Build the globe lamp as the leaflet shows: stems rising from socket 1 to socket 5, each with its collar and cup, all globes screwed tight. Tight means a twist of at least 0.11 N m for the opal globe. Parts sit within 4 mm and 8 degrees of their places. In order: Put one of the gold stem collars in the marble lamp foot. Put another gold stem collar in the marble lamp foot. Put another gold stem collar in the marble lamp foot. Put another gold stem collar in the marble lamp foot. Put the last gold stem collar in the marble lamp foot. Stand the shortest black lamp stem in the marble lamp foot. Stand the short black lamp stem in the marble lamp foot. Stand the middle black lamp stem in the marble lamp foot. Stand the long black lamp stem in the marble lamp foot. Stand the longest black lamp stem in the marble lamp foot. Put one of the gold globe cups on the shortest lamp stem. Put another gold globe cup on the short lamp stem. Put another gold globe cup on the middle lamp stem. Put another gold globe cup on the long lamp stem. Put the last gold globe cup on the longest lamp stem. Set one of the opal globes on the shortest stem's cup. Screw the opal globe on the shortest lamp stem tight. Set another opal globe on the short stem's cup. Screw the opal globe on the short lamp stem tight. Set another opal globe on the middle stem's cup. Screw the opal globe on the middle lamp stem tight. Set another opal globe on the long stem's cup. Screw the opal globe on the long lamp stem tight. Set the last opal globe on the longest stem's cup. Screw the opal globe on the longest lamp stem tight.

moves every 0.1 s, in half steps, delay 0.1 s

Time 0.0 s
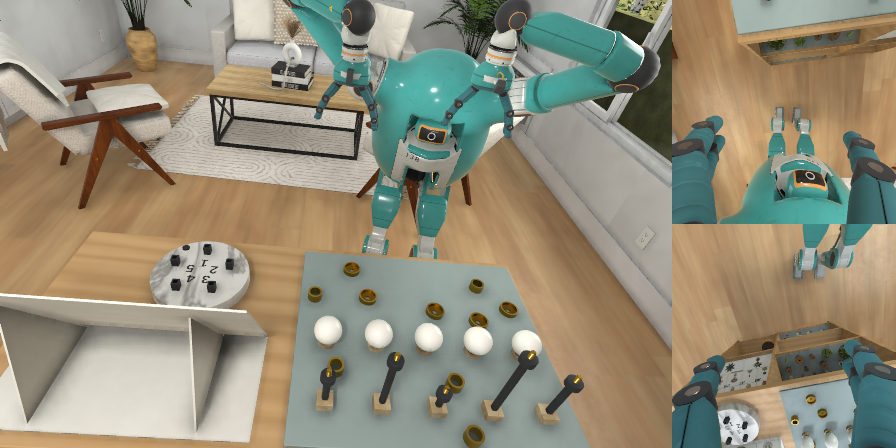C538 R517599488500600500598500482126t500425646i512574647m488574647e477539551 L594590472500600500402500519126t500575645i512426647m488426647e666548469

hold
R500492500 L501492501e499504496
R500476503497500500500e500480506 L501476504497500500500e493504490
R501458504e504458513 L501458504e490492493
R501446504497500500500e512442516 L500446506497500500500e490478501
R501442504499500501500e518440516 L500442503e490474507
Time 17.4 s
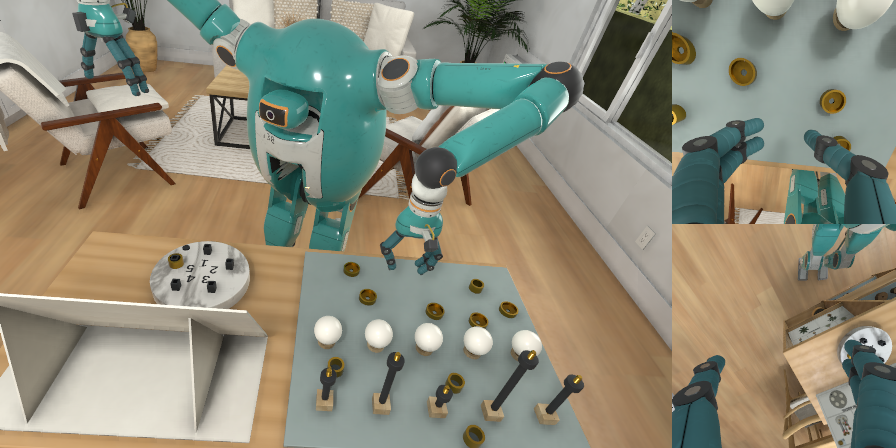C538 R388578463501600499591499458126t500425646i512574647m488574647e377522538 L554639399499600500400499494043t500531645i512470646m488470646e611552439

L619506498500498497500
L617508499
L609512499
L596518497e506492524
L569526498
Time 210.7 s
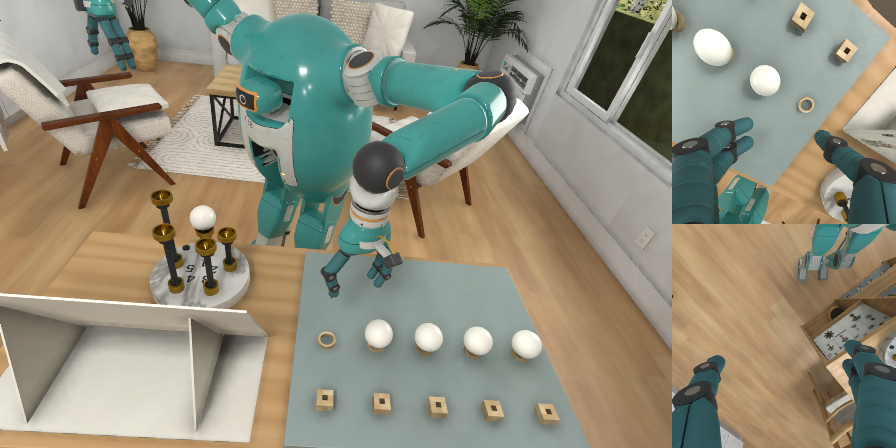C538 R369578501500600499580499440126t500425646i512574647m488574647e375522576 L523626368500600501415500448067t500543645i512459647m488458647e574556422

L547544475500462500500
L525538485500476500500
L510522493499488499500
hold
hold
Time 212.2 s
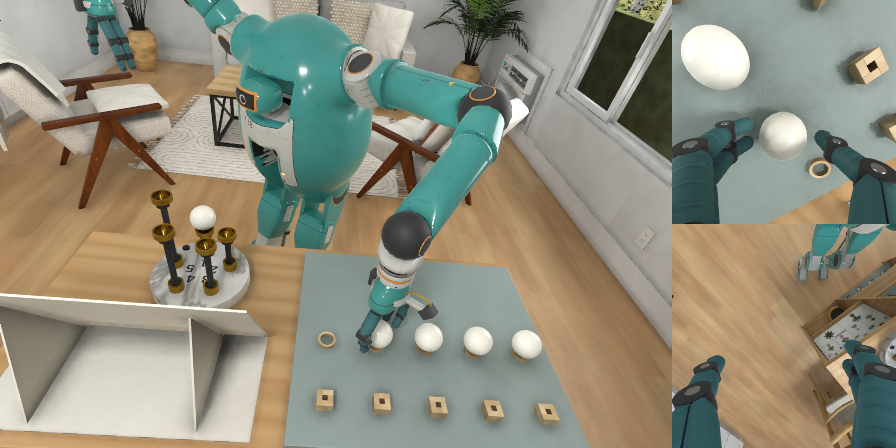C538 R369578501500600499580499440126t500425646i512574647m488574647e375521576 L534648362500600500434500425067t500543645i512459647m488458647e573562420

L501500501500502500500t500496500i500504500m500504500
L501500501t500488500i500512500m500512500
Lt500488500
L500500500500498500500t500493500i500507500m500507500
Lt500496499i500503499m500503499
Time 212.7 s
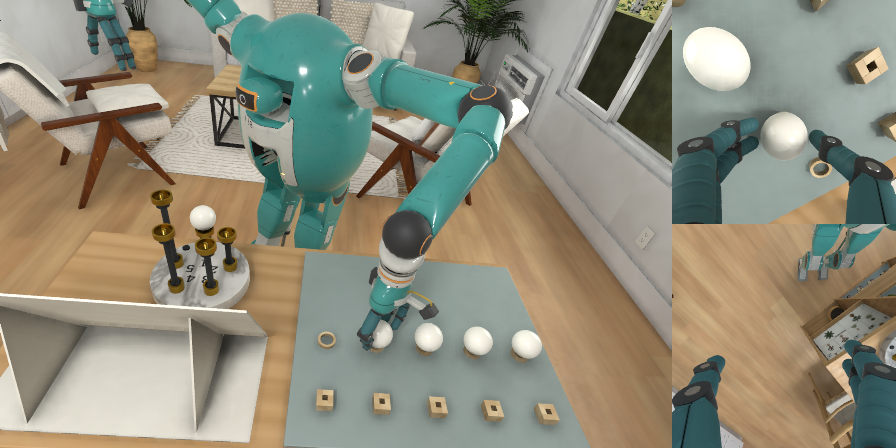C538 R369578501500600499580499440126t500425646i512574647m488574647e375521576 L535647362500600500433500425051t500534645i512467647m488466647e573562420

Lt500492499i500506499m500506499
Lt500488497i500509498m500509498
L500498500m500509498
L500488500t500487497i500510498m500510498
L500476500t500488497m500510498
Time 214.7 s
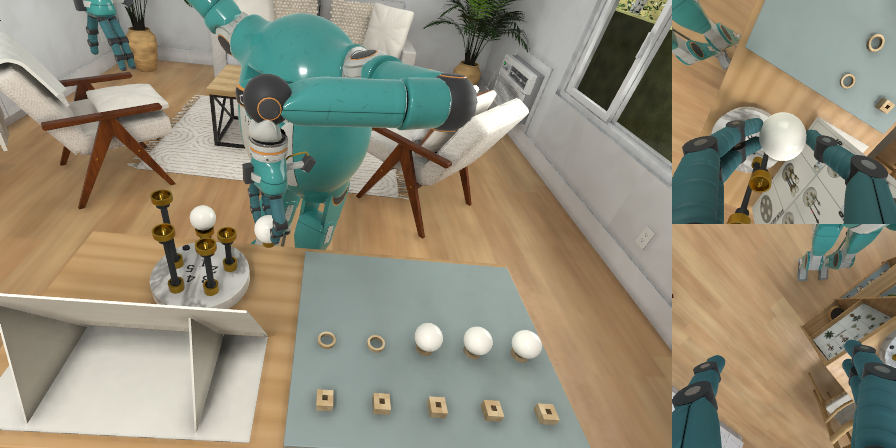C538 R369578501500600499580499440126t500425646i512574647m488574647e375521576 L478611391500600500550500413044t500531645i512470646m488469647e550555409

L417482543500452500500
L441498531501464501500
L463512519501476501500
L483512508500488500500
hold
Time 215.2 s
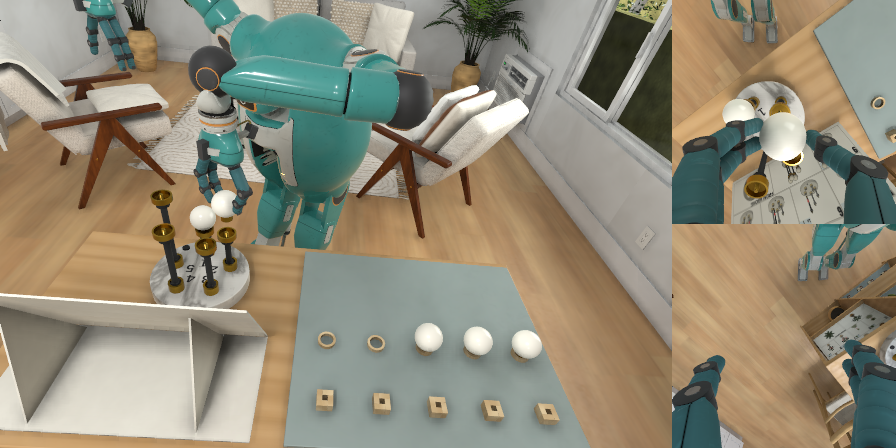C538 R369578501500600499580499440126t500425646i512574647m488574647e375521576 L458608401500600500580500439044t500531645i512470646m488469647e532555406

hold
L500500500501500501500
hold
L500504500
L500508500
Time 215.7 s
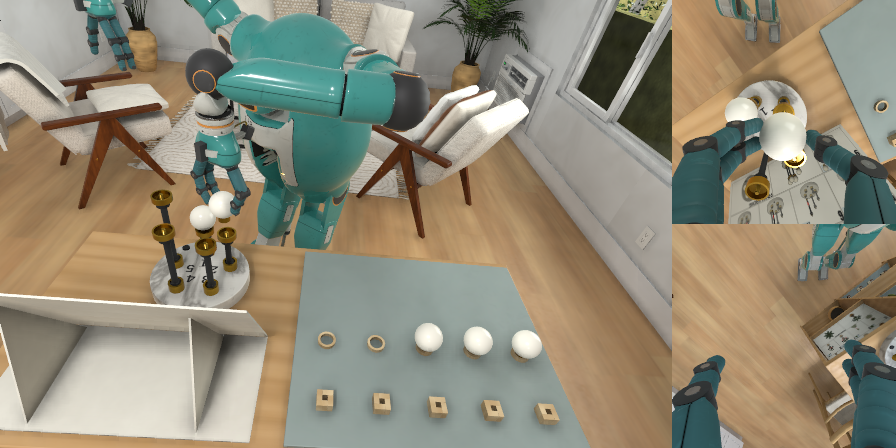C538 R369578501500600499580499440126t500425646i512574647m488574647e375522576 L457609401500600500581500441044t500531645i512470646m488469647e531555406

L501510501
L501510501
L500510500
L500510500
L500510500
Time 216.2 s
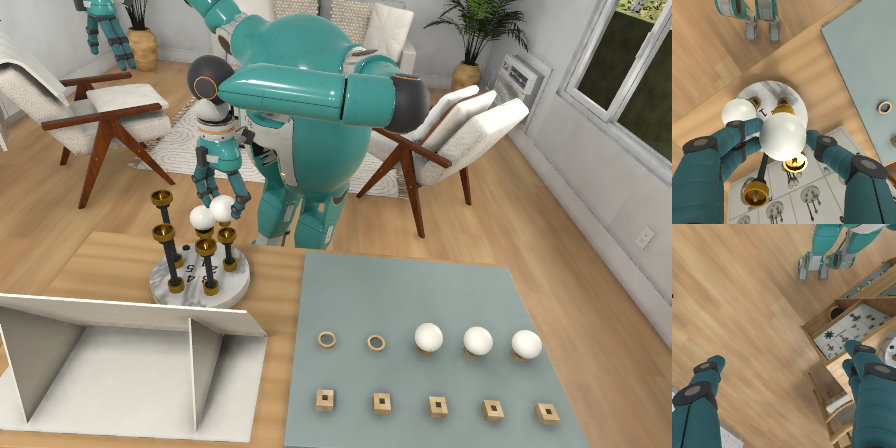C538 R369578501500600499580499440126t500425646i512574647m488574647e375522576 L457612401500600500581500441044t500531645i512470646m488469647e532556406

L501510501
L501510501
L500510500
L500510500
L500510500
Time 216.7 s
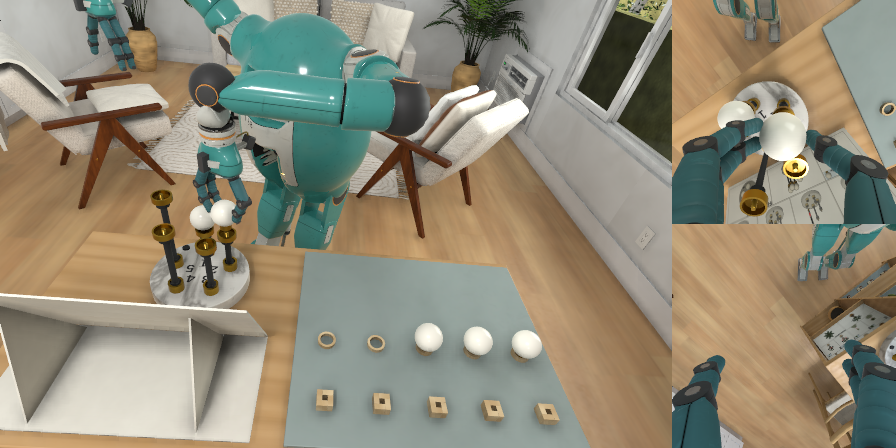C538 R369578501500600499580499440126t500425646i512574647m488574647e375522576 L458614402500600500581500441044t500531645i512470646m488469647e532557405

L500510500
L500510500
L500510500e500496500
L500510500
hold
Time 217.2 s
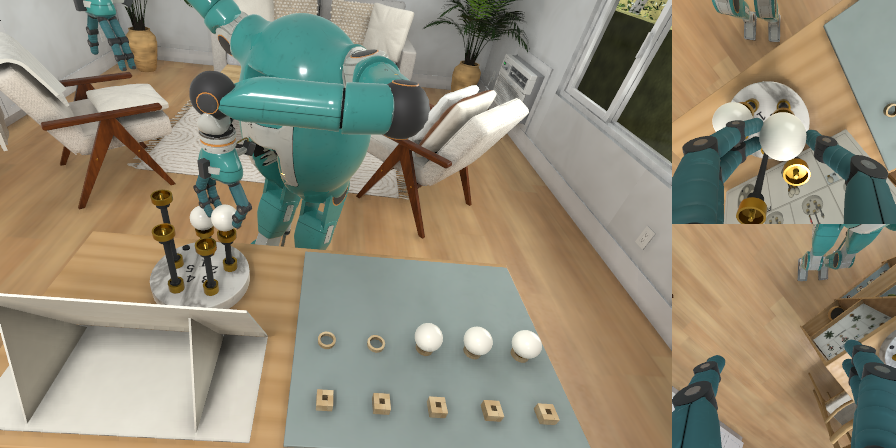C538 R369578501500600499580499440126t500425646i512574647m488574647e375522576 L458617401500600500581500441044t500531645i512470646m488469647e532558405

hold
hold
L499504501500542500500t500482495i500514497m500514497
L499504501500586500500t500479494i500516496m500516496
L500504500500602500500m500517496
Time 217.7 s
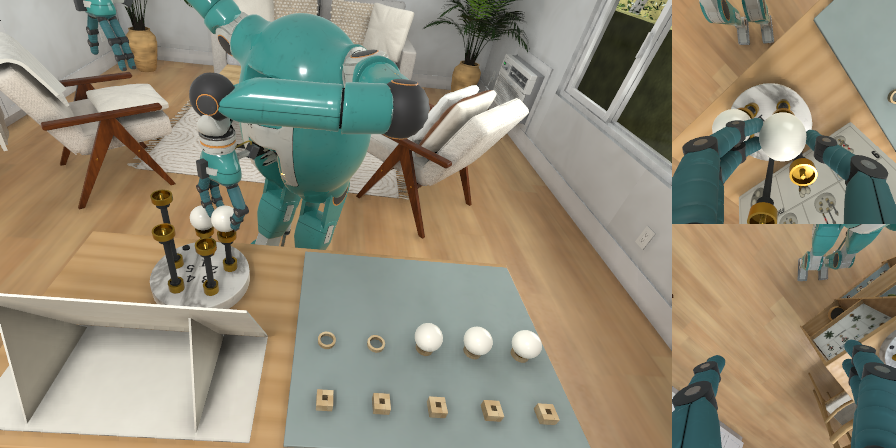C538 R369578501500600499580499440126t500425646i512574647m488574647e375522576 L458618402500600500566500425044t500530645i512470646m488469647e532558405

L500504500500604500500
L500504500500602500500
L501504501500602500500
L501504501500604500500
L501504501500604500500e501502501
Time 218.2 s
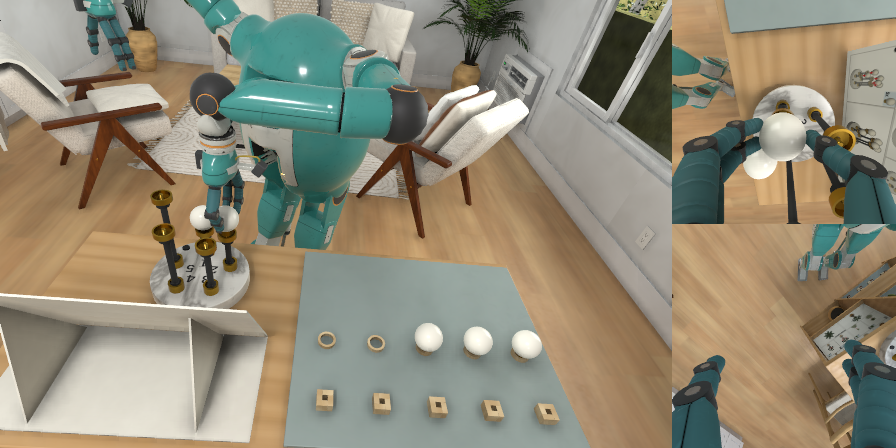C538 R369578501500600499580499440126t500425646i512574647m488574647e375522576 L457618401500600499475499403043t500530645i512470646m488470647e532560405

L501504501501604499500
L501504501501604499500
L501504501501602499500
L500504500500602500500
L501504499500602500500
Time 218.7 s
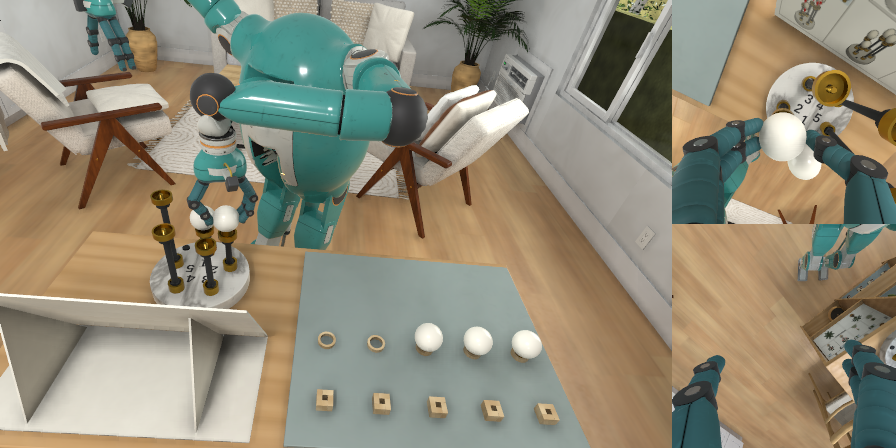C538 R369578501500600499580499440126t500425646i512574647m488574647e375521576 L457618402499600500406499467043t500530645i512470646m488470647e532562405

L503504500500602497500
L503504500500602497500e499500499
L501504499500602500500
L501504499500602500500
L504504499499602499500
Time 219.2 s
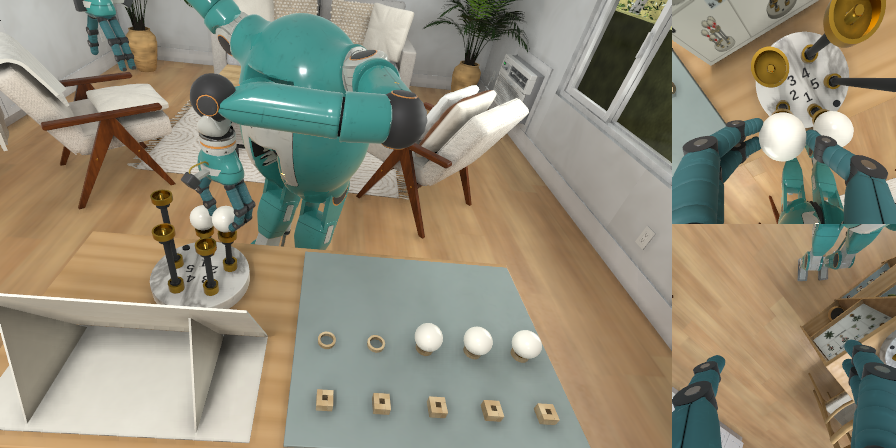C538 R369578501500600499580499440126t500425646i512574647m488574647e375522576 L457618402499600500420499559043t500530645i512470646m488470646e532563405

L504504499499602499500
L501504499499602499500
L500504497499600499500
L501504499500602500500e500500500
L501504499500602500500
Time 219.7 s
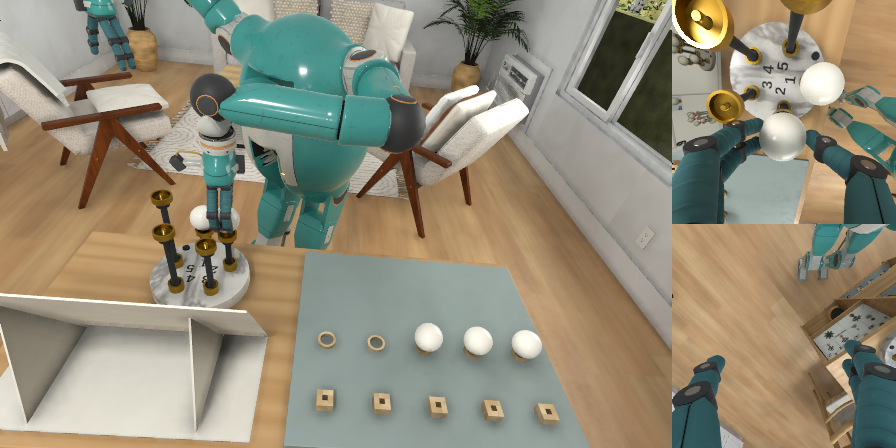C538 R369578501500600499580499440126t500425646i512574647m488574647e375522576 L457618402500600500503500600043t500530645i512470646m488470646e532564404

L501504499497602500500
L500504497497602500500
L500504497500604500500
L500504497500604500500
L500504500500594500500
